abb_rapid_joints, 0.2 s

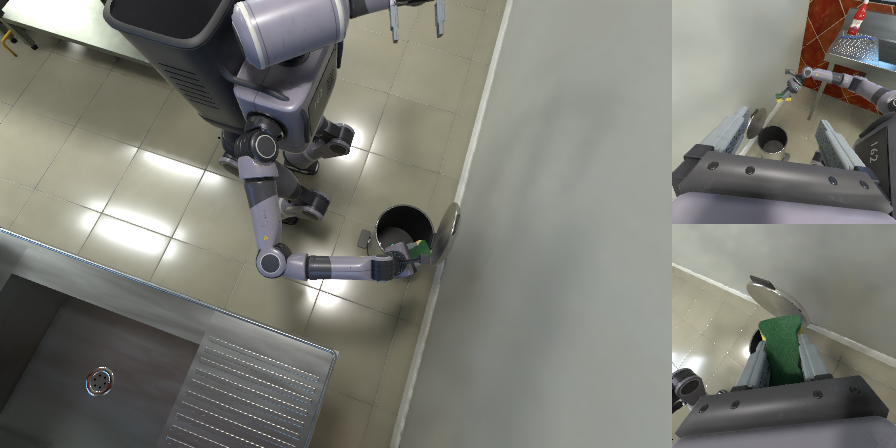R joints 45 58 -42 86 -88 59 -24, 555 -317 680, 45 52 -72, 63 -76 -15, 41. L joints 89 34 -25 117 -83 89 15, 356 91 1078, 39 -79 -47, -92 -38 -11, 94. Torso joints 140. Camera 387 -614 1742, -8 28 -96, 94 33 1
T_ROB_R: MoveAbsJ [44.9,57.5,-41.9,86.2,-88.3,59.1,-24.3], vmax, fine, tool0;
T_ROB_R: g_MoveTo 40.6;
T_ROB_L: MoveAbsJ [89.3,34.3,-25.2,116.7,-82.5,89.4,15.2], vmax, fine, tool0;
T_ROB_L: g_MoveTo 94.0;
Set_torso [139.8];

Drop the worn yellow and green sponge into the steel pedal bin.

T_ROB_R: MoveAbsJ [41.0,53.5,-44.1,85.8,-91.7,52.9,-25.6], vmax, fine, tool0;
T_ROB_R: g_MoveTo 38.0;
